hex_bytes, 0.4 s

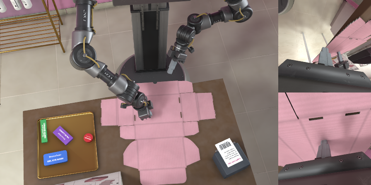R -10 1574 686, 30 95 5, -16 0 99, 0. L 99 1557 917, -37 71 -60, 34 -50 -80, 0. Base. Camera 2391, -3 89 46, 100 4 0

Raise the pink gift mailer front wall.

80480E80D800800800FD293083B9C78117EA818FF3800800800
